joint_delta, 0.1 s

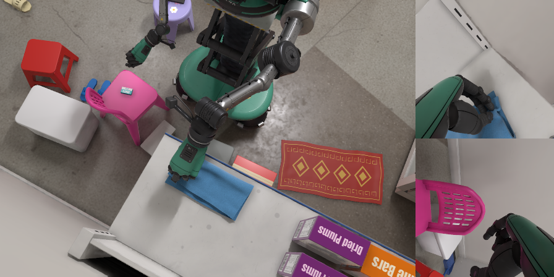R joints -27 36 -17 102 -60 -47 46, 309 -399 578, 20 -76 -61, 96 26 -1, 34, tips 15 13 125, 15 80 126, 7 43 74, -10 40 66, -21 39 60. L joints 109 10 -52 34 49 -78 14, 747 146 1159, 10 -1 -100, -99 7 -10, 0, tips 15 -41 124, 25 -55 125, 7 -57 124, -10 -41 61, -21 -40 54. Torso joints 212. Camera 909 293 2189, -25 -11 -96, -47 88 2

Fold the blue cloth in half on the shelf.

R500500500500500500500501i500501500m500500500r500500500l500500500 L500500500500500500500524t500514500i500488501m499490501r500500502l500502505
